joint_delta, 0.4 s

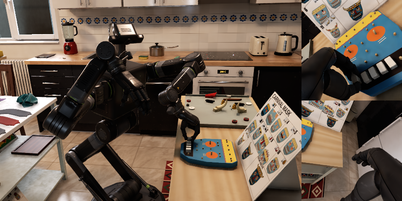R joints 90 67 -29 118 -96 115 -139, 380 -350 291, 0 0 -100, 100 0 0, 96, tips 15 -12 123, 21 106 124, 4 106 125, -13 107 122, -28 104 102. L joints 113 2 -108 99 72 -90 124, 462 -51 52, 0 0 -100, -90 -44 0, 12, tips 16 -28 125, 24 -57 126, 6 -53 125, -10 -43 57, -22 -41 52. Torso joints 219. Base. Camera 953 -1075 651, -54 77 -34, 83 56 -3

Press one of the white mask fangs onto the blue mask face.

L496499496501494504500488t500490497i499505498m500504498r500500500l500500500 B500500500
